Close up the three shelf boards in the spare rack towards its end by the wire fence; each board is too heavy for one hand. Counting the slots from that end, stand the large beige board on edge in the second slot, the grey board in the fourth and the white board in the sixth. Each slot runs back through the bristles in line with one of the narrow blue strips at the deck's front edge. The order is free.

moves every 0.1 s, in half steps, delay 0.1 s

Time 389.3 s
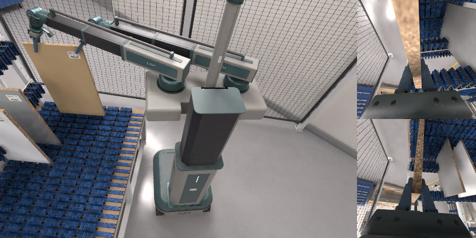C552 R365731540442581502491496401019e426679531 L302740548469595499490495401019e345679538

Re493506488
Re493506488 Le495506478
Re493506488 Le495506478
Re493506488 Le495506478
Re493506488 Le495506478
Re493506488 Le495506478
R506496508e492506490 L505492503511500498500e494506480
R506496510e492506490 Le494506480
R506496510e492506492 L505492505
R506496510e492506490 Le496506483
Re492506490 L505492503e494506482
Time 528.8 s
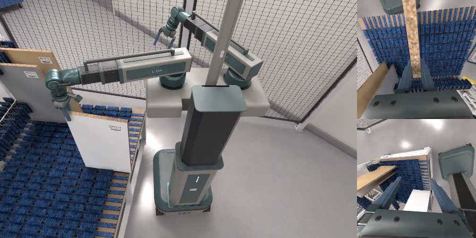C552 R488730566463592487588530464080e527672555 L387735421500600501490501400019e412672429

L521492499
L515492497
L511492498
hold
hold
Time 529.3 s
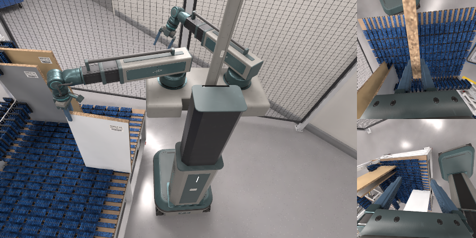C552 R488730566463592487588530464080e527672555 L389735421500600501490501401018e413672429

R504496499 L509488498
R502492499 L509482498
R502490499e500492500 Le503492503
Re498492500
hold
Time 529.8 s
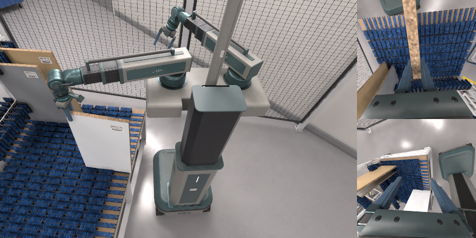C552 R488729565463592487588530464080e527671555 L390734421500600501490501400019e414671429

hold
hold
L502492500
L503492505
L504492511496500499500
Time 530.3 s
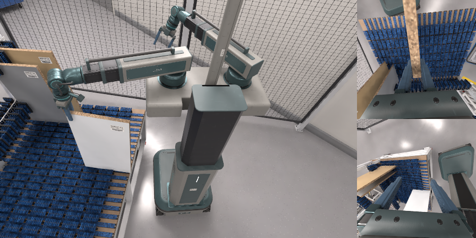C552 R488729565463592487588530464080e527671555 L390734421500600500490500400019e414671429

L506492520494500499500
L508492527492502498500
L513492534491502496500
L515490540490502491500
L523490542487502487500
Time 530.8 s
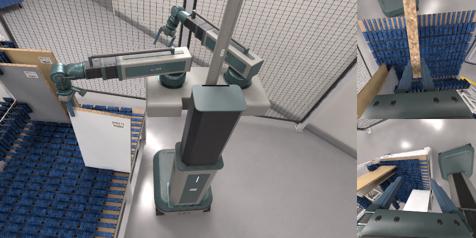C552 R488729566463592487588530464080e527671555 L391734429502600494490494401019e414671439

L533490545488500481500
L543488543487500478500
L552486541487500476500
L558482532487500475500
L556480525489498477500
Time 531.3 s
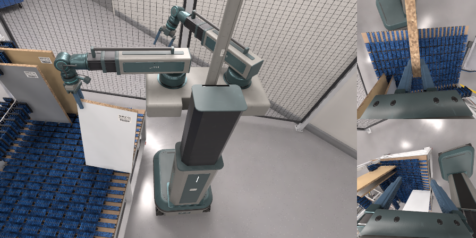C552 R488729566463592487588530464080e527671555 L402732440520597484489486402018e414671453

L547480519492498482500
L534484512494500488500
L521488505496500493500
hold
hold
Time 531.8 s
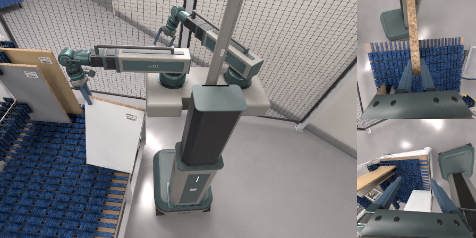C552 R488729566463592487588530464080e527671555 L409730443528594481489483402019e416671457

hold
L508492500
L514490503497500497500
L522490509495500497500
L530488511493500494500
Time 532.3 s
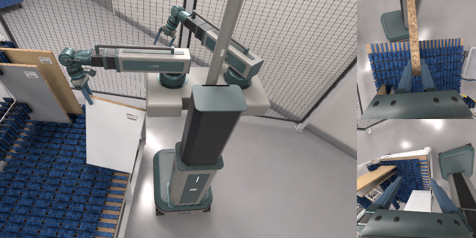C552 R488729566463592487588530464080e527671555 L410730444529593480489483402018e417671458

L540486513494500492500
L546486515494500492500
L547486517493500494500
L544490514493500494500
L535486510495500495500
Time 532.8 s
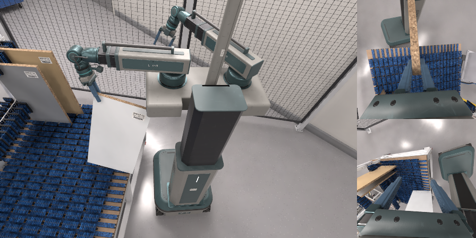C552 R488729566463592487588530464080e527671555 L421729448534591476488479403018e425671463

L523488505495500495500
L512488503
hold
hold
hold
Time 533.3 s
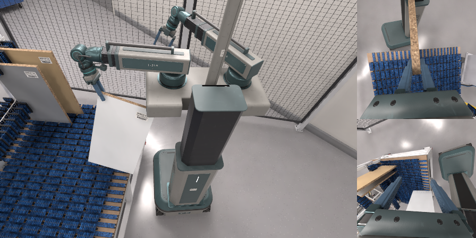C552 R488729565463592487588530464080e527671555 L424728449536590475488478403019e426671464

L504490499
L509490498498502500500
L513488497499504498500
L517488496499506496500
L515488497499508498500
L512490501497508497500
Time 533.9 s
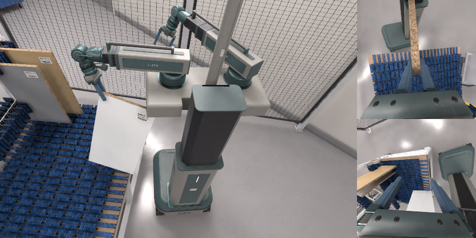C552 R488729566463592487588530464080e527671555 L426728449537589475484479403019e428671464

L508490502496510499500
L504492501498510500500
L498492500498510500500
L492494498500510502500
L482496496500508502500
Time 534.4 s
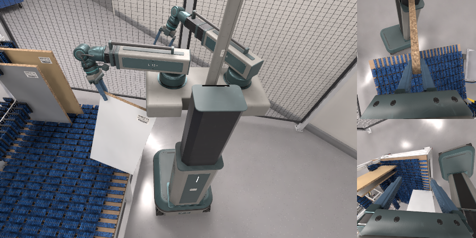C552 R488729565463592487588530464080e527671555 L427727449537589472476481405019e429671466

L477496495501506504500
L483496494
hold
R504498501
L502494499497502503500
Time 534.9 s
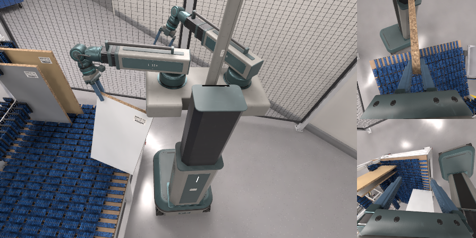C552 R488729566463592487588530464080e527671555 L423728448536589473473482405019e426671465

hold
L500494498497504503500
L498494500497506503500
L492494500497510503500
L484496500497512503500
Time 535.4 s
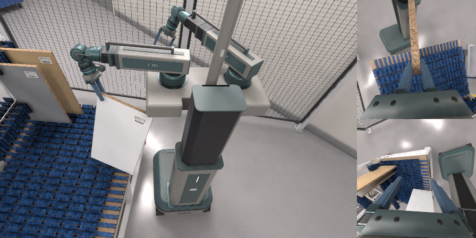C552 R488729566463592487588530464080e527671555 L423728449535589472471482406019e426671465

L478496499499516504500
L471496500499520504500
L467498501501520504500
L467498501501520504500
L472498498501518504500
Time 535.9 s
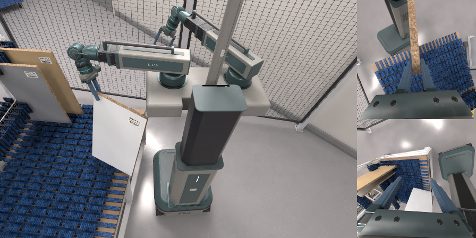C552 R488729566463592487588530464080e527671555 L416728449532590471459485410019e421671466

L474498496501516504500
L481498495501512504500
L487496495499508504500
L495496497
hold
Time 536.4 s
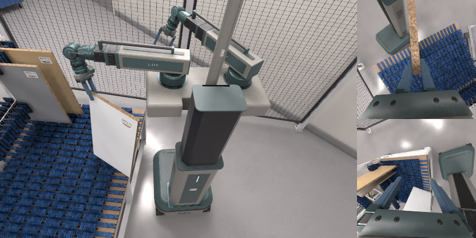C552 R488729566463592487588530464080e527671555 L411729449530591470450488414019e417671466

hold
L498496500
L491496502499502504500
L485496505
L480496508
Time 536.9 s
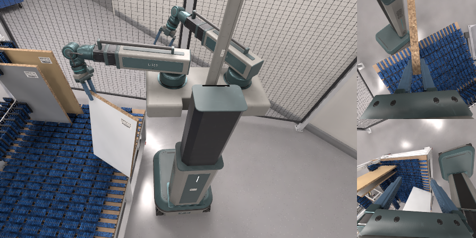C552 R488729566463592487588530464080e527671555 L410729449530591471450489414019e416671466

L475494511
L469494511499502504500
L465494510501504502500
L461496509502506500500
L463496510504508501500
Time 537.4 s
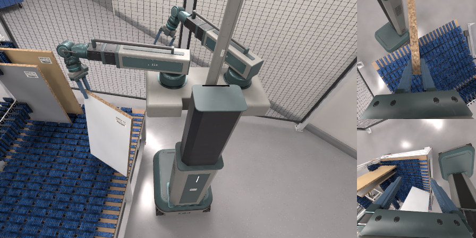C552 R488729566463592487588530464080e527671555 L402729452529591470449489415019e408671469

L467496511504510499500
L473496512506514499500
L474496515506516499500
L477496519506518499500
L478496524504518499500
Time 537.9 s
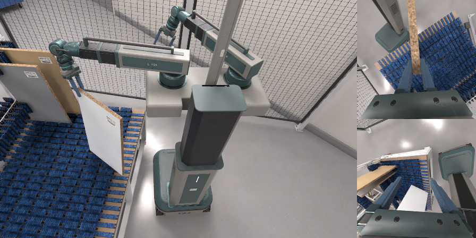C552 R488729566463592487588530464080e527671555 L393729455528592471439494421019e400671471

L482496527504518499500
L485496527506518499500
L486498532508516502500
L488496534508514502500
L489496539508514502500
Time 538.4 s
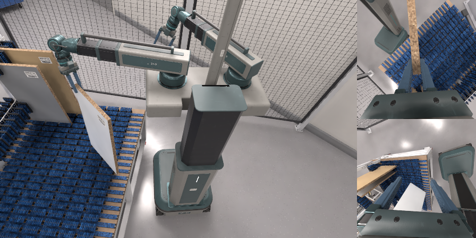C552 R488729566463592487588530464080e527671555 L388730462524592470427498432019e398671478

L489496540507512504500
L487496538507508504500
L488496534505504503500
L488494526
L489492520
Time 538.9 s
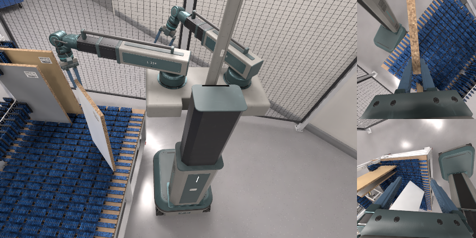C552 R488729566463592487588530464080e527671555 L385730471521593471421499439019e396671485

L492492515504500501500
L496492509
hold
hold
hold
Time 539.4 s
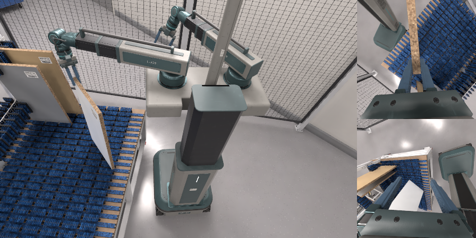C552 R488729566463592487588530464080e527671555 L383731474521594472421499439019e395671486

L499492504
L496492509
L494490515504500501500
L497490520502502500500
L508490527502506500500
L519488531500512498500
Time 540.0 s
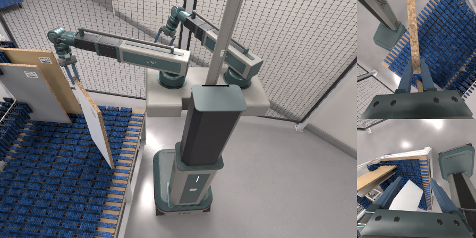C552 R488729566463592487588530464080e527671555 L382731477520594471420499440019e394671490

L532488532500516498500
L537486533500518498500
L545486535499520498500
L551486538499522498500
L553486537499524498500
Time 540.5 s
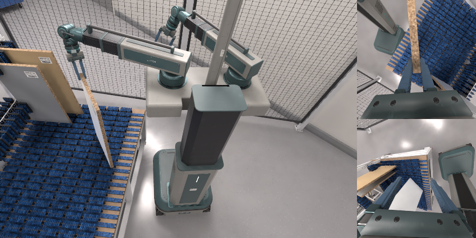C552 R488729566463592487588530464080e527671555 L390730486517593466411499455018e406671500

L554486533499522498500
L552486535499522498500
L547486538499520498500
L526488547500514498500
L504490554
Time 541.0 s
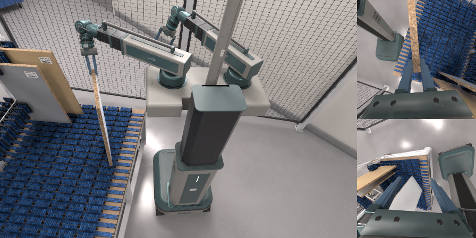C552 R488729566463592487588530464080e527671555 L403729495510591460403499474019e419671510

L488490559
L486490560
L488490559
L488490561
L488490561
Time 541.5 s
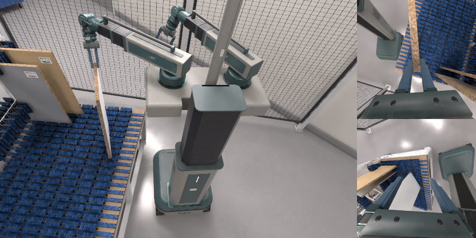C552 R488729566463592487588530464080e527671555 L399729510510591459403499474019e414671523

L488492563
L488492563
L488492563
L486492560
L486492558
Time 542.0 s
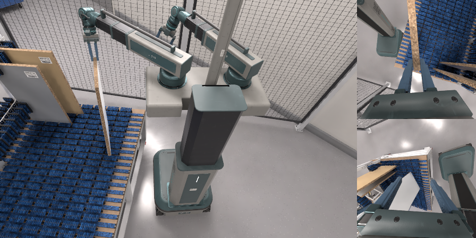C552 R488729566463592487588530464080e527671555 L396729525511591459403500474019e409671537

L490492551
L492492545
L494492534
L495492521
L498500508
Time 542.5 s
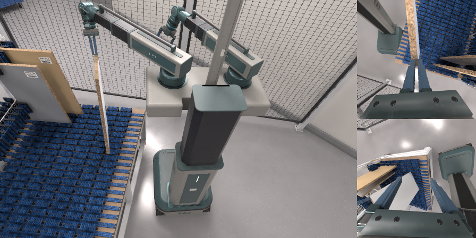C552 R488729566463592487588530464080e527671555 L393729537511591460403500474000e405671546

hold
hold
L503496497500500502500
hold
hold
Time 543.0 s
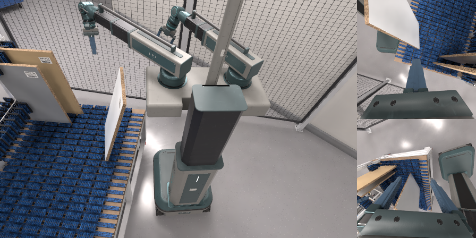C552 R488729566463592487588530464080e527671555 L393729537510591461403500474000e406671546

hold
hold
hold
hold
hold
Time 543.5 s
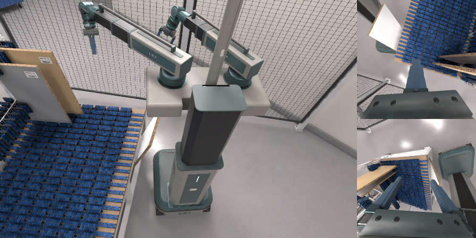C552 R488729566463592487588530464080e527671555 L393729537510591461403500474000e406671546

hold
hold
hold
hold
hold
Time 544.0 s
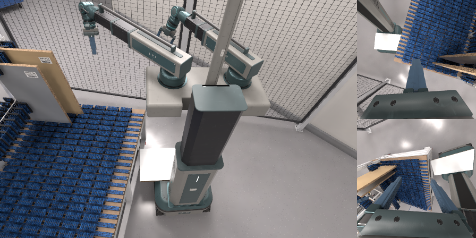C552 R488729566463592487588530464080e527671555 L393729537510591461403500474000e406671546

hold
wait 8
R537498527500508498460 L529498527503514497500
R571500556501516496460 L556500558506528493500
R593500569503522497460 L572500572506534491500
R594500565503522497500 L573500568506534491500
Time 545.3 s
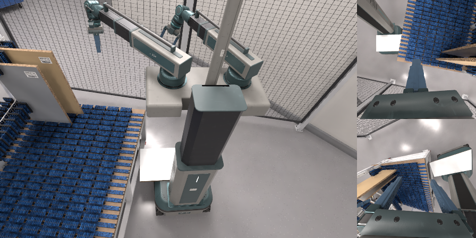C552 R500730575463593491585529456080e537671560 L402729547508592462401504490000e415671553

R592500556501520496500 L572500562506534491500
R593502552501520494500 L575500558506536491500
R597502551501522494500 L577500557507536489500
R600502546501522494500 L580500555507534489500
R603500542501520494460 L580500551506534491500
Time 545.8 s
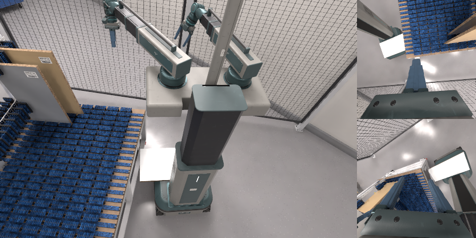C552 R524730590466594498576526440051e555671568 L421730563504593465403512522000e433671565

R602500538501520494460 L583500548506534491500
R603500532501520494460 L587500543507534489500
R604502528501522496500 L587500541505534489500
R605502524501522496500 L586500536504534491500
R606502520501522494500 L586500536504536491500
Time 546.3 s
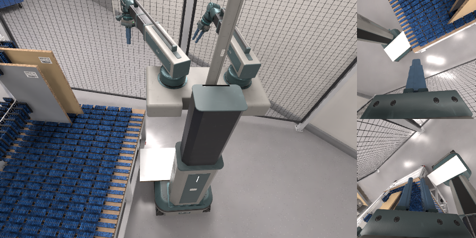C552 R551731599470595505564524427005e575671571 L443731575501595468416518551000e453671572

R606500514499520494500 L587500530504536491500
R606500512499520494500 L590500529505534489500
R607500508499520496500 L591500525505534489500
R606500502499522496500 L590500521504534491500
R605500498499522494500 L591498517504534491500
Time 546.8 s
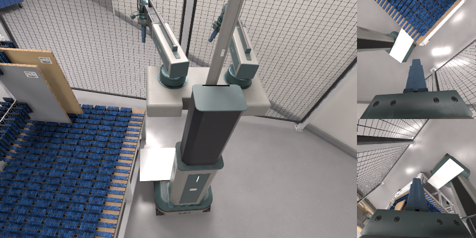C552 R578732602474596509550521416000e594671571 L466732582499596471439522576000e473671576

R604500493499520494500 L591498513502534490500
R603500489499520496500 L590500511503534488500
R604500485499522496500 L591500507503534488500
R603500481499522494500 L590500502502534490500
R602500476499520494500 L590498500502536490500
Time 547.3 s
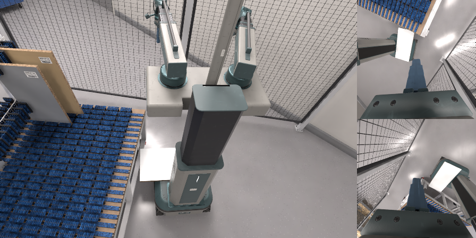C552 R606733599481597512534519408000e613671567 L490732585499596473467525591000e493671576

R599500474497520495500 L589498496502536490500
R597500469497522495500 L590498494503534488500
R594500464497522495500 L589498490503534488500
R593498460497520495500 L587498487502534490500
R592498456497520495500 L588498483502534490500
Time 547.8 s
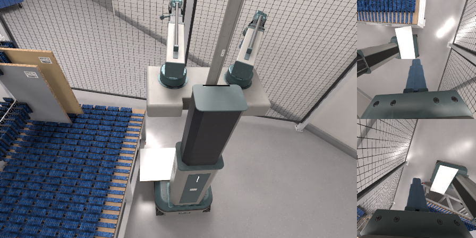C552 R631733592486598513516515403000e630671560 L513732583499597476500524597000e512671574

R591500453497520495500 L587498479502534490500
R586500448497520495500 L584498474500534490500
R584500446497522495500 L582498472500534490500
R583498441497522495500 L583498470500534490500
R580498438497522495500 L581498468501536488500
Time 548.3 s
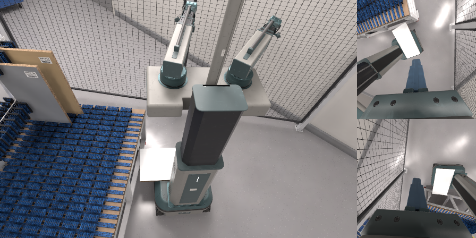C552 R654734579492599513498513401000e645671550 L535732577499597477532522592000e530671567

R576498436497520497500 L578498465501534488500
R573498435497520497500 L576498462500534490500
R569498432497520497500 L575498458500534490500
R566498427495522497500 L574498456500534490500
R565498425495522497500 L571498451500534490500
